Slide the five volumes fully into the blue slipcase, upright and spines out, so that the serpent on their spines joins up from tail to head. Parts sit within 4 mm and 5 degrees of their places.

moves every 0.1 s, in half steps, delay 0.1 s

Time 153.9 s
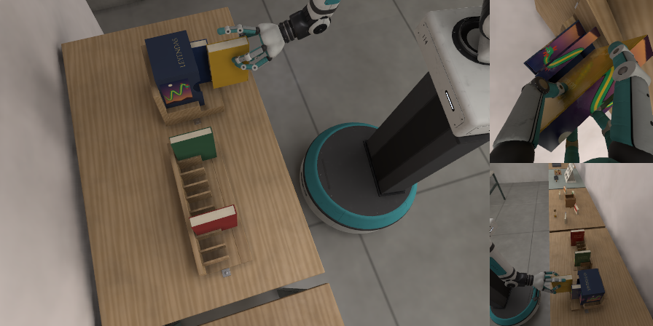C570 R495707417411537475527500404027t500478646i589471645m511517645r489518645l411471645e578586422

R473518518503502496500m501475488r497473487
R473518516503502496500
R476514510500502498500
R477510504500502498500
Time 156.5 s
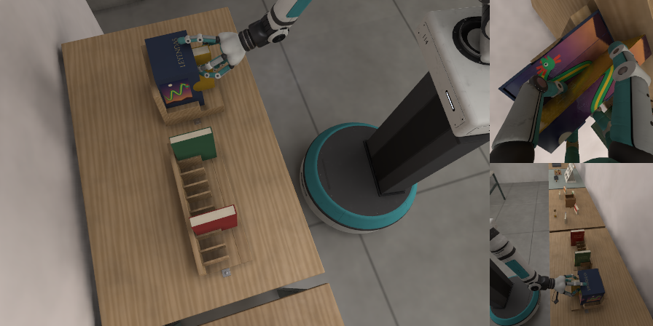C570 R467714414411539476526500403031t500476645i589471645m512520645r489520645l411471645e568599417

Rt500495502r496501500
Rt500494502
R504498501t500492502i502500499m501501500r499502500l498499499
R533498510t500487503i512496494m504505501r496505501l488496493
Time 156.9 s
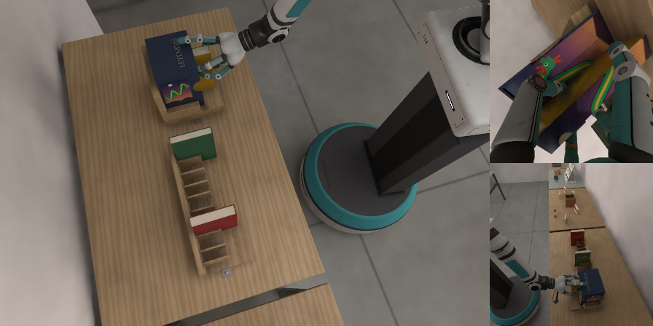C570 R467714414411539476526500403036t500475644i589471645m515521645r485521645l411471645e568599417

R568498520t500487502i513496492m504506501r496506501l485495491
R586500517t500496501i513496492l485495490
R583502504t500503500i515495488m500500501r500500501l485495489
R562504470t500509500m498497501r502497501
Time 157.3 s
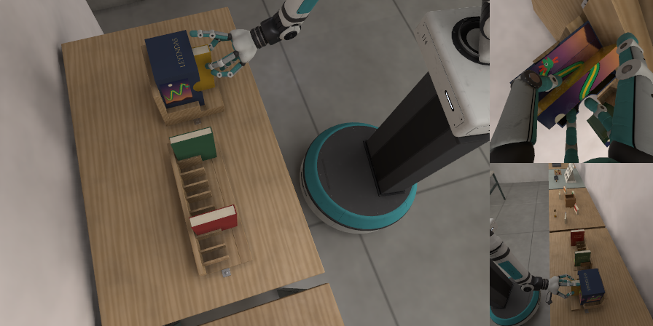C570 R478714417411538476526500403053t500462647i601467638m519526646r481526646l397467638e571595420

R541506438t500506500
R527508411t500506500m497496500r503496500
R525510399t500504499i501500499m498497499r502497499
R526512395t500512495i496501503m494492496r506491496l503501502
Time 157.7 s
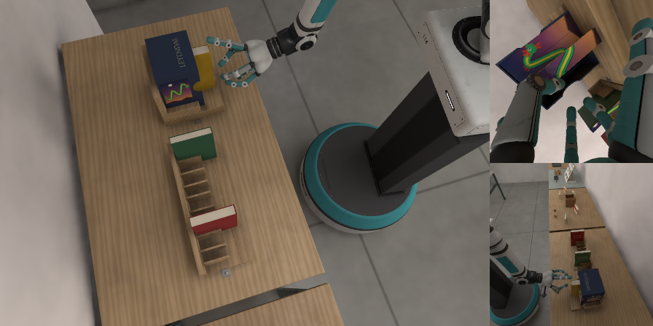C570 R488715406411538476526500404043t500470647i612463629m517524647r483524647l388464630e571593414

R526512395t500501500i501500500m500499500r500499500l500500499
R516512395500498498500t500506498i498501502m497496498r503495498l502500502
R507516398t500496502i502499498m502503502r498503502l498499498
R500516405501496496500
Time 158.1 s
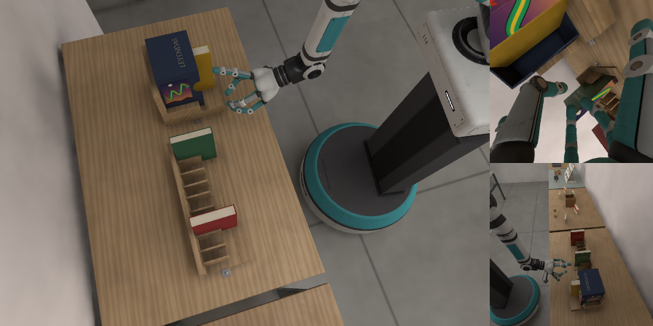C570 R492718383411539475527500404032t500476645i612464630m514519645r486519645l389464630e568594398

R501514411501494494500
R499514425
R496514439l498499498
R496508465l498499498
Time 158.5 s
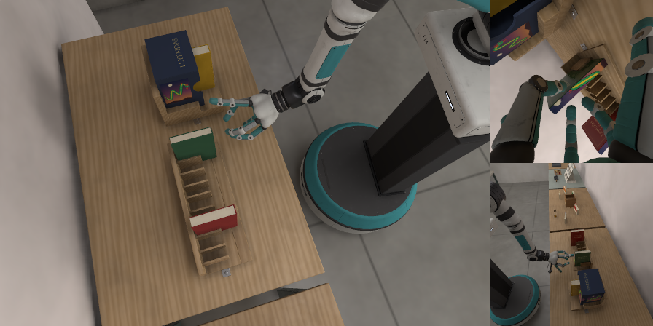C570 R492722364413542473529500404036t500474646i612463629m515521646r485521647l391465633e568596384

hold
R502498502
Rl496499496
hold
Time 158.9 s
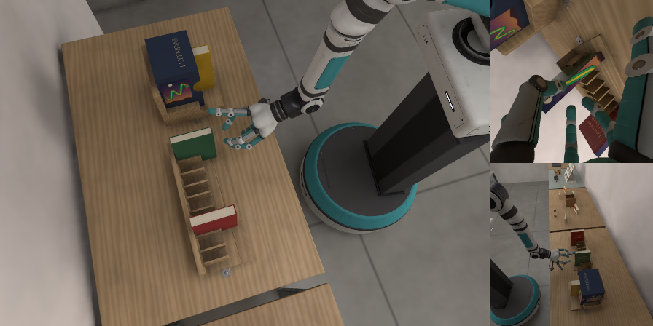C570 R491724359413542473530500404037t500474646i613463629m516522646r484521647l392464633e568598381

Rl497499498
R501498504
Rl496499496
hold
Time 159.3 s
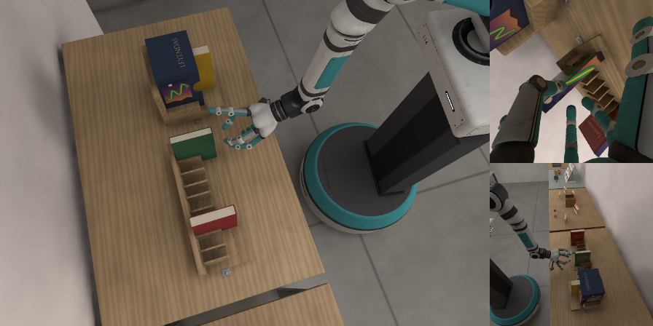C570 R491724359413542473530500404037t500474646i613463629m516521646r484521647l390464632e568598381

hold
R467500490
R433500478500498500500
R418496472
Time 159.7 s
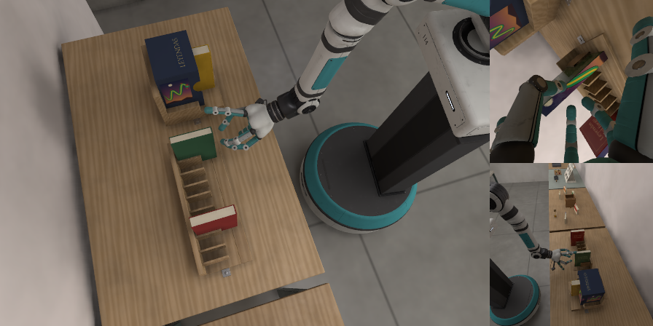C570 R486724358413542473530500405037t500474646i613463629m516522646r485521647l388463629e567598380

R425492475t500501500m499499500r501499500
R443492486t500504500m497496500r503496500
R466494496t500508500m495493500r505493500
R487498502t500510500m494491500r507491500
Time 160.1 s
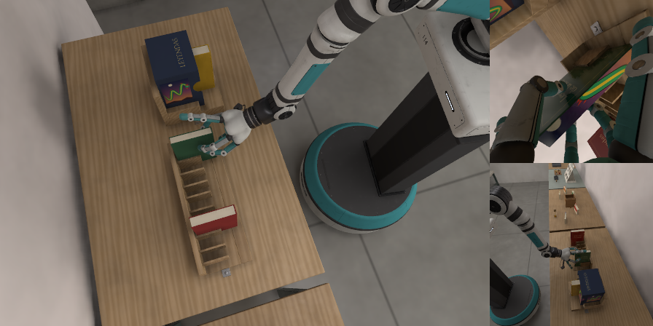C570 R472723353414542472531500405032t500476646i613463629m514520647r486519647l388463629e566603379

R498498502t500507500m496495500r504495500
Rt500508495i499501502m495493495r505493495l502501502
Rt500520486i497501503m489484487r511484487l505502504
Rt500530476i494502505m484476479r516476478l506502505
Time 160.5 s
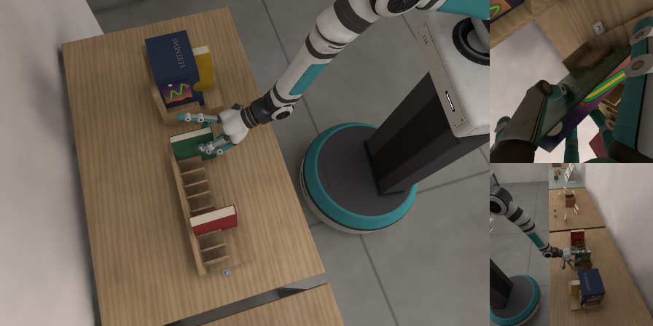C570 R470723353414542472530500405020t500481646i613463629m510515646r490515647l388464630e566603379

Ri494502505m487478482r514477481l506502505
Rt500529478i494502505m488477484r512477483l506502505
Ri494502505m489477484l506502505
Ri494502505r510476483l506502504
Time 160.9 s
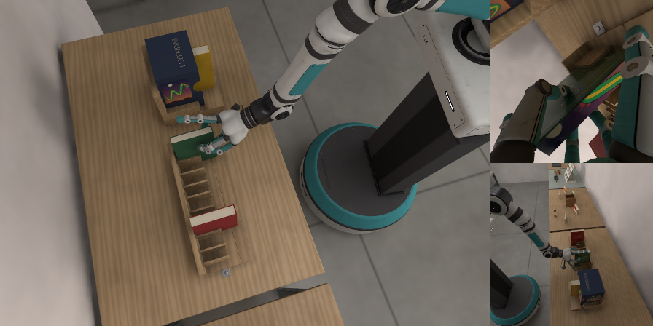C570 R470723353414542472530500405016t500483645i607465634m507514644r493514645l394466635e566604379

Ri494502504m490477484l506502504
R511490506i494502504l507502504
R529480511i494502504l507502504
R550468517t500529478i493502504m491476484r509475483l507502504
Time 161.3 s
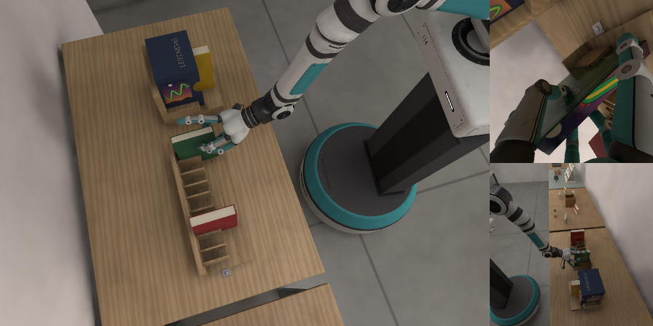C570 R471723353414542472531500405016t500483645i599468640m507514644r493514645l402468640e566603379

R571462522499502504500l506502503
R583462526l505502503
R589462527499502504500i496501502r508475483
R586462531497504506500
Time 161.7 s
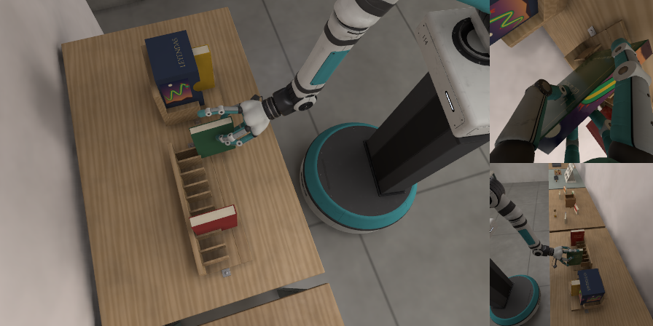C570 R487715358413541473530500404016t500483645i593470643m508514644r493514645l409471644e570593381

R579464538497504506500
R563470549i498501501m492476484r507474483
R544476562499502504500
R523484577
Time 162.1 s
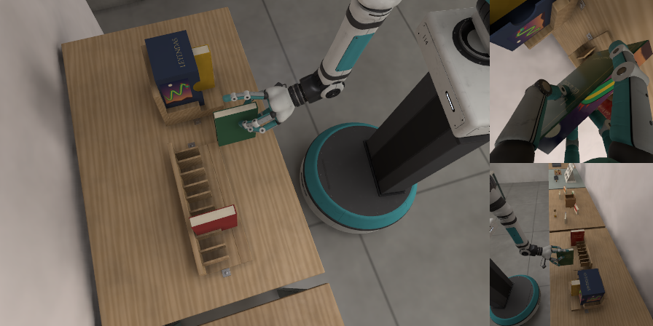C570 R501709365411539475528500404016t500483645i590470645m508514644r493514645l411471645e575585384

R505490588m493476485
R491494600
R483496611m494475485r506474484
R479496612
